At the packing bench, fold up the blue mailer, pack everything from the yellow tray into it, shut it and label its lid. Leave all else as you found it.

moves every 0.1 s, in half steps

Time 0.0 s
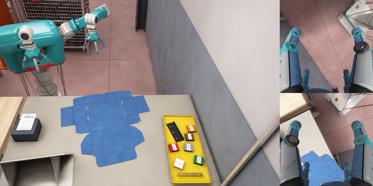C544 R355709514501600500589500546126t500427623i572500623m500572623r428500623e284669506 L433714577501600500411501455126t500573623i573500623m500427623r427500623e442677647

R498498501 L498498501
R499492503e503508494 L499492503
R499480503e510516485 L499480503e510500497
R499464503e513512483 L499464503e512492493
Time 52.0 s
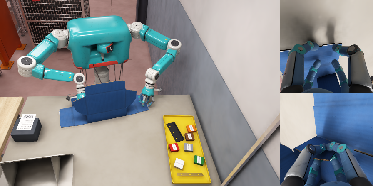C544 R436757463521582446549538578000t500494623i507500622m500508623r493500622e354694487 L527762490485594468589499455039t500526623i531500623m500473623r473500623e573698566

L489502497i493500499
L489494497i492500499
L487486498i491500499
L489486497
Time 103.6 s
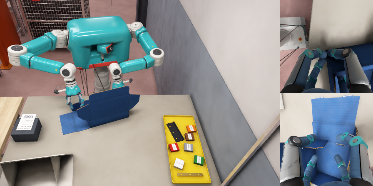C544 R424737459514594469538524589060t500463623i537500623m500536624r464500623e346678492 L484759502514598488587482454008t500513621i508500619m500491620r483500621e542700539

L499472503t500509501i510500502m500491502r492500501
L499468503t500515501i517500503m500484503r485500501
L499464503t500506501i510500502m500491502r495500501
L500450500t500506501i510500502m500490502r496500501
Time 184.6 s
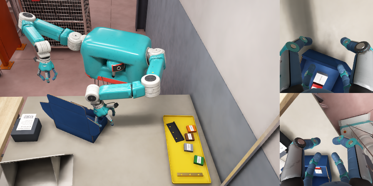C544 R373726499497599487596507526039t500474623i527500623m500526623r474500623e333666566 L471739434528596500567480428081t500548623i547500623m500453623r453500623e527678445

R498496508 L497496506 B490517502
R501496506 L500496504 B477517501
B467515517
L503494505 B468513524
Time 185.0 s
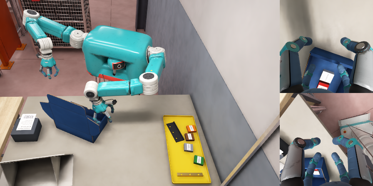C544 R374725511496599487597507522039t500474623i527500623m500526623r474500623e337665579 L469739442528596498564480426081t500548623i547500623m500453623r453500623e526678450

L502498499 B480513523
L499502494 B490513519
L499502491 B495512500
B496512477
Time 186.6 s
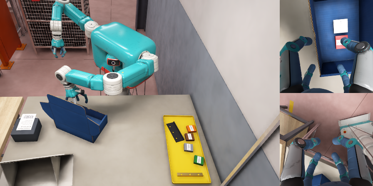C544 R371726566491599490597507476039t500474623i527500623m500526623r474500623e368665643 L424739462524596486524480405081t500548623i547500623m500453623r453500623e479678444

R501496497 L504498500
L505496501
hold
hold
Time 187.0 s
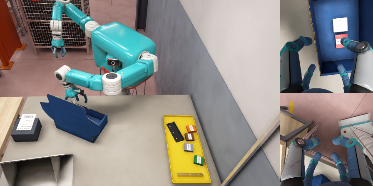C544 R371725566490599490597507476039t500474623i527500623m500526623r474500623e368665644 L424739462524596486523480405081t500548623i547500623m500453623r453500623e479678444

R501496502 L501494502 B500500500
R501486502e500492500 L501486502e500488500
R501474502e498480501 L501474502e501476502
R503464501e497470499 L503462501e501464502
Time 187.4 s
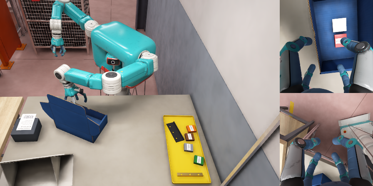C544 R371723566490599490597507476039t500474623i527500623m500526623r474500623e368663644 L424736462524596486523480405081t500548623i547500623m500453623r453500623e479675444

R503454501e498464501 L503452501e502456503
R501444502e501462502 L501444502e502452503
R501448502e500464500 L501448502e501454502
R501456502e497464499 L501456502e501460502
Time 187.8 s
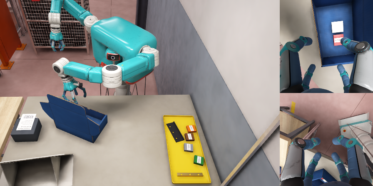C544 R371712566490599490597507476039t500474623i527500623m500526623r474500623e368655644 L424726462524596486523480405081t500548623i547500623m500453623r453500623e479665444

R501460502e497462499 L500460500e501460502
R500454500e500460500 L500456500e501456502
R502456499e500464500 L501458502e501458502
R503464501e497470499 L503464501e500466500
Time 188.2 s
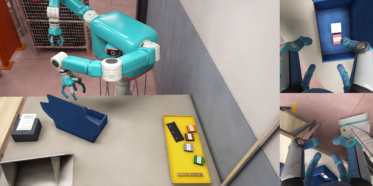C544 R371703566490599490597507476039t500474623i527500623m500526623r474500623e368647644 L424717462524596486523480405081t500548623i547500623m500453623r453500623e479656445

R501462502e498466501 L503460501e500464500
R501458502e498464501 L501458502e500460500
R501456502e498462501 L501456502e499458503
R501458502e497462499 L501458502e498458501
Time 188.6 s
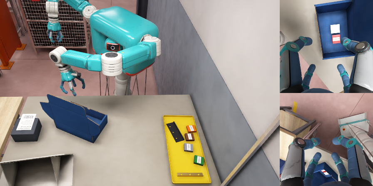C544 R371695566491599490597507476039t500474623i527500623m500526623r474500623e368639644 L424708462524596486523480405081t500548623i547500623m500453623r453500623e479647445

R500454500e497462499 L500454500e500456500
R501456502e497462499 L500456500e500458500
R501466502e497464499 L501464502e500462500
R503478501e497476499 L501478502e500472500
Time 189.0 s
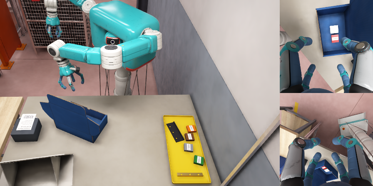C544 R371686566491599490597507476039t500474623i527500623m500526623r474500623e367631644 L424700462524596486523480405081t500548623i547500623m500453623r453500623e479638445

Re497494499 L501490502
R501496502
hold
hold
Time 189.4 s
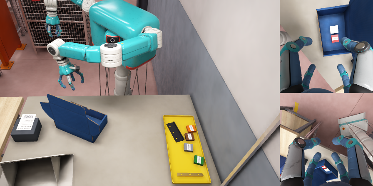C544 R371685566491599490597507476039t500474623i527500623m500526623r474500623e367630644 L424699462524596486523480405081t500548623i547500623m500453623r453500623e479637445

hold
L529506490501498502500t500503500i503500500m500496500r496500500
L557518478502498503500
L578528468501496506500
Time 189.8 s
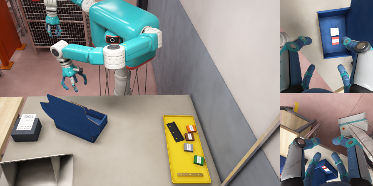C544 R371685566491599490597507476039t500474623i527500623m500526623r474500623e367630644 L430701459523596487524481405086t500550623i549500623m500450623r451500623e485637441

L590532463501496506500m500499500
L592534464503496505500i501500500
L592534464503496505500
L592532464503496505500
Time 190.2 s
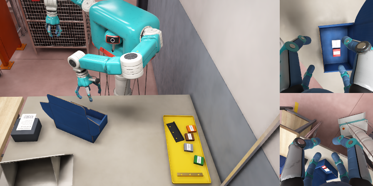C544 R371685566491599490597507476039t500474623i527500623m500526623r474500623e367630644 L449709451519598489528484405087t500550623i550500623m500450623r449500623e505639430

L592534464503496505500
L592534464503496505500r500500501
L592532464501496506500
L592534464501496506500
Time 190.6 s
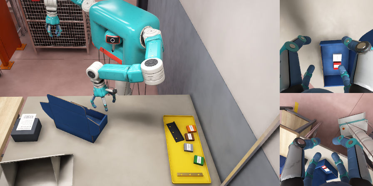C544 R371685566491599490597507476039t500474623i527500623m500526623r474500623e367630644 L470717443514599492531487406087t500550623i550500623m500450623r449500623e528642426

L592534464504496507500
L592534464504496507500
L592532464503496505500
L594530463501496506500
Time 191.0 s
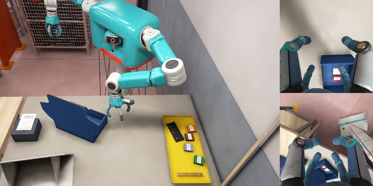C544 R371685566491599490597507476039t500474623i527500623m500526623r474500623e367630644 L490725435510599495535492407087t500550623i550500623m500450623r449500623e551642429

L594526463501496506500e582480533
L594522463503496505500
L593518461502496508500
R500496500 L596514462502496508500
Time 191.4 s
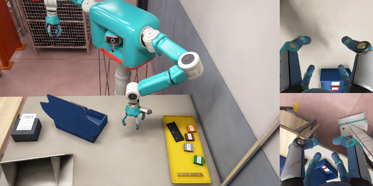C544 R371685566491599490597507476039t500474623i527500623m500526623r474500623e367630644 L511730427505600497538495407087t500550623i550500623m500450623r449500623e569638437

L598510461503496505500
L595506460503496505500
L597504459501496506500
L597500459501496506500
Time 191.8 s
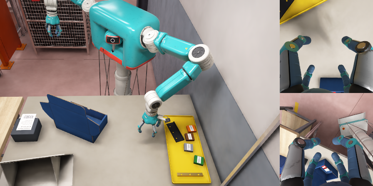C544 R371685566491599490597507476039t500474623i527500623m500526623r474500623e367630644 L532733418501600499540498409087t500550623i550500623m500450623r449500623e580633447

L597498459502496508500
L595498460502496508500
L597498459503496505500
L597498459503498505500
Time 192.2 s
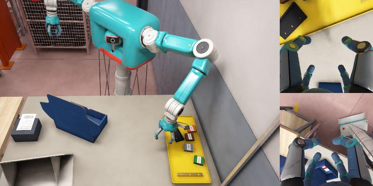C544 R371685566491599490597507476039t500474623i527500623m500526623r474500623e367630644 L553733409496600501544502410087t500550623i550500623m500450623r449500623e585629452

L594498458502498508500
L597498459501496506500
L596496457501496506500
L594498458502498508500
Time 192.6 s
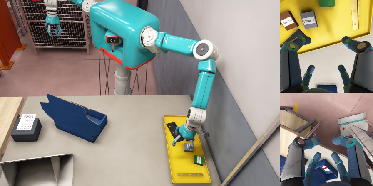C544 R371685566490599490597507476039t500474623i527500623m500526623r474500623e367630644 L575733399491600503546506412087t500550623i550500623m500450623r449500623e585631452

L592502459501498506500
L584516462500498504500
L569532468500498504500
L540548481e474564464
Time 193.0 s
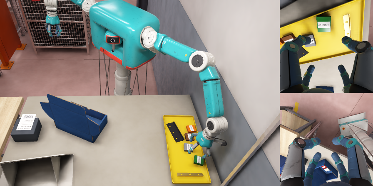C544 R371685566490599490597507476039t500474623i527500623m500526623r474500623e367630644 L593737392487599504547510413087t500550623i550500623m500450623r449500623e581641445

L515554494
L501532497
L501510502
hold
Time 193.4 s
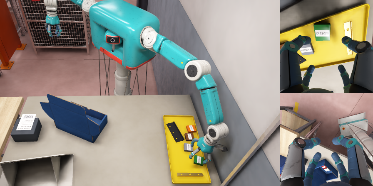C544 R371685566491599490597507476039t500474623i527500623m500526623r474500623e367630644 L595745391487599504547510413087t500550623i550500623m500450623r449500623e578648442

hold
L494518506502500511500
L488540512504500519500
L488552512506500518500
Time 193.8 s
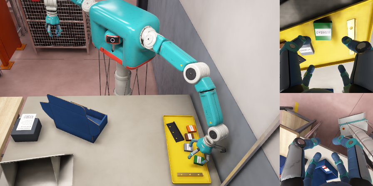C544 R371685566491599490597507476039t500474623i527500623m500526623r474500623e367630644 L593749392480598506547515413087t500550623i550500623m500450623r449500623e578654442

L491550508504500514500
L494548506
L499540503499500503500
L500522500
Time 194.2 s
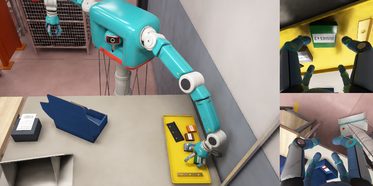C544 R371685566491599490597507476039t500474623i527500623m500526623r474500623e367630644 L592760394473596508546519413087t500550623i550500623m500450623r449500623e575669442

hold
hold
L501498502t500496500i496500500m500505500r503500500
Lt500488500i488500500m500513500r511500500
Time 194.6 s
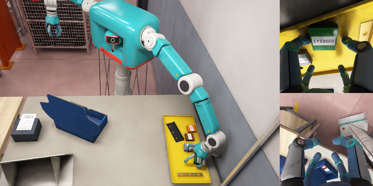C544 R371685566490599490597507476039t500474623i527500623m500526623r474500623e367630644 L592761394473596507546519413086t500550623i550500623m500450623r450500624e575670442

Lt500489500i488500500r511500500
Lt500490500i489500500m500510500r511500500
Lt500495500i495500500r505500500
Lt500499500i499500500m500501500r501500500
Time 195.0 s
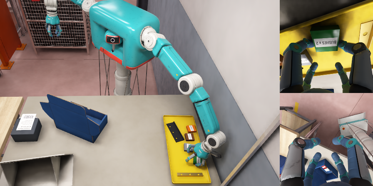C544 R371685566490599490597507476039t500474623i527500623m500526623r474500623e367630644 L592761394473596507546519413063t500539624i540500623m500463623r461500624e575670442

Lt500496499i493500499m500505499r505500499
Lt500492498i487500497m500510498r510500497
Lt500490497i484500496m500512497r513500496
Li486500497r509500498
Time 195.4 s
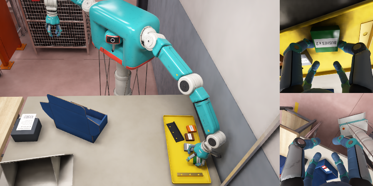C544 R371685566490599490597507476039t500474623i527500623m500526623r474500623e367630644 L592761394473596507546519413054t500538623i539500623m500471621r470500621e575670442

Lt500491498
Lm500501500r501500500
Lt500492499i488500498m500499501r499500501
L500492500t500494499i491500498m500496501r496500501
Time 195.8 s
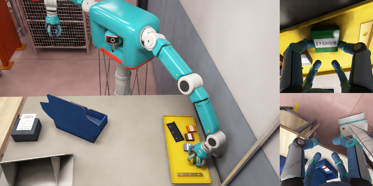C544 R371685566490599490597507476039t500474623i527500623m500526623r474500623e367630644 L592761394473596507546519413050t500538623i539500623m500474620r474500621e575670442

L501466502t500495499i492500499m500496501r495500501
L501436502i493500499m500495501r495500501
L495412503t500494499i491500499m500498501r499500500
L482406508t500491498i487500497m500503499r504500499
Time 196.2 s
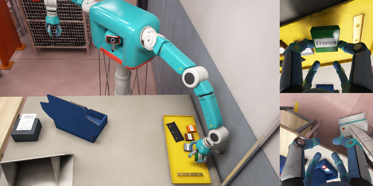C544 R371685566490599490597507476039t500474623i527500623m500526623r474500623e367630644 L591749394474596507546519413055t500539623i539500623m500470622r469500622e578655442

L453422519503500501500i486500497m500505499r505500499
L424446529
L407472532502502499500
L401486533t500492499i489500498m500499500r499500500
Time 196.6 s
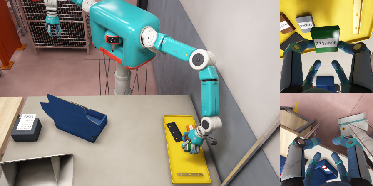C544 R371685566490599490597507476039t500474623i527500623m500526623r474500623e367630644 L577737398474596508545519413050t500538623i539500623m500474621r474500621e583637448

L397490533501504502500t500494499i491500499m500497501r497500501
L399490534t500495499i492500499m500495501r495500501
L401492533500502500500t500496499i493500499m500495501r495500501
L399492534502502499500t500495499m500497500r497500500
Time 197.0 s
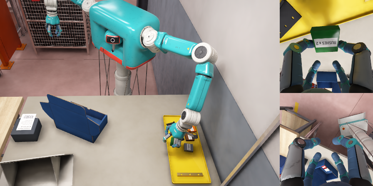C544 R371685566490599490597507476039t500474623i527500623m500526623r474500623e367630644 L554736405474596508543519412055t500539623i539500623m500471622r470500622e584632450

L399492534502502499500t500492498i488500497m500503499r503500499
L400492531500502500500t500491498i486500497m500505499r505500499
L400492531501502502500t500491498m500505499r505500499
L399492534501502502500
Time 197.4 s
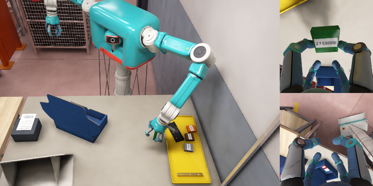C544 R371685566490599490597507476039t500474623i527500623m500526623r474500623e367630644 L531734412474596509542519411051t500538623i538500623m500473621r473500621e581633447

L399494534500502500500i488500498m500501500r501500500e466512469
L400494531500502500500t500493499i489500498m500498500r498500500e462512467
L397492531500504500500t500494499i491500499m500496501r496500501
L401496533t500495499i492500499m500495501r495500501
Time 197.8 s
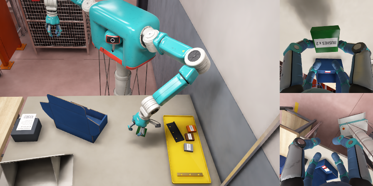C544 R371685566490599490597507476039t500474623i527500623m500526623r474500623e367630644 L509733420474596509539520410052t500539623i539500623m500473621r472500621e573636440

L401496533500502500500t500494499m500498501r497500501
L401496533t500492499i488500498m500502500r502500500
L398496532499502498500t500491498i486500497m500505499r505500499
L398498532
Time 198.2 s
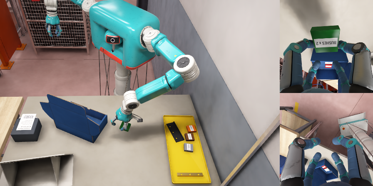C544 R371685566490599490597507476039t500474623i527500623m500526623r474500623e367630644 L486733427474596510538519409052t500538623i539500623m500473621r472500621e560641432

L400498531500502500500i487500497m500502499r502500499e417518470
L400496531t500494499i490500498m500498500r498500500e411512476
L398496532500502500500t500495499i492500499m500495501r495500501e407518481
L403498532500504500500t500496499i493500499m500494501r494500501e411520487
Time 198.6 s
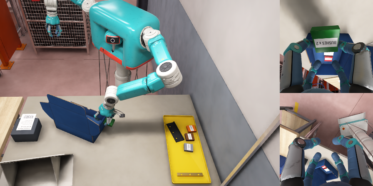C544 R371685566491599490597507476039t500474623i527500623m500526623r474500623e367630644 L464733434475596511537520409052t500538623i539500623m500473621r472500621e541645427

L400500531t500495499i492500499m500497501r497500501
L408508529500502500500t500492499i488500498m500503500r503500500
L426530520t500491498i487500497m500505499r505500499
L449556512498502501500t500490498i486500497r505500499
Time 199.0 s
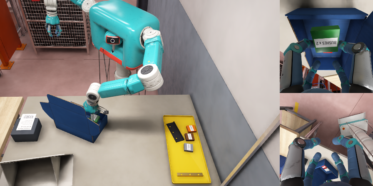C544 R371685566490599490597507476039t500474623i527500623m500526623r474500623e367631644 L444737440475596511535520408052t500538623i539500623m500472621r471500621e521651426

L476572503t500491498i487500497
L494576497t500493499i489500498m500499500r499500500
L498570497t500494499i491500498m500496501r496500501
L498560497t500496499i493500499m500495501r495500501
